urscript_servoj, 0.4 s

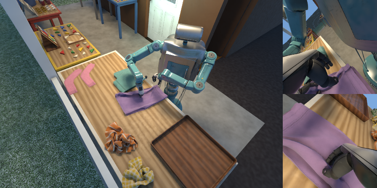R joints 33 53 -39 116 57 -86 3, 384 -279 832, -33 -28 -90, 68 59 -44, 21, tips 15 28 124, 21 62 126, 4 65 125. L joints 77 -1 -85 100 87 -65 -28, 266 -149 933, 0 0 -100, 55 83 0, 38, tips 15 -20 124, 21 -73 125, 4 -73 125. Torso joints 302. Base. Camera 1281 38 1970, -60 -20 -77, -36 93 4
servoj([0.5711, 0.9328, -0.6789, 2.0215, 0.9880, -1.4993, 0.0552]) # right
rq_move(199) # right
set_thumb([0.015, 0.028, 0.124]) # right
set_index([0.021, 0.062, 0.126]) # right
set_middle([0.004, 0.065, 0.125]) # right
servoj([1.3510, -0.0171, -1.4919, 1.7379, 1.5220, -1.1291, -0.4837]) # left
rq_move(154) # left
set_thumb([0.015, -0.020, 0.124]) # left
set_index([0.021, -0.073, 0.125]) # left
set_middle([0.004, -0.073, 0.125]) # left
set_torso([0.302])
set_base([0.000, 0.000, 0.0000])

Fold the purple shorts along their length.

rq_move(235) # right
set_thumb([0.015, 0.034, 0.124]) # right
set_index([0.021, 0.053, 0.126]) # right
set_middle([0.004, 0.057, 0.125]) # right
set_index([0.021, -0.074, 0.125]) # left
set_base([0.000, 0.000, -0.0001])
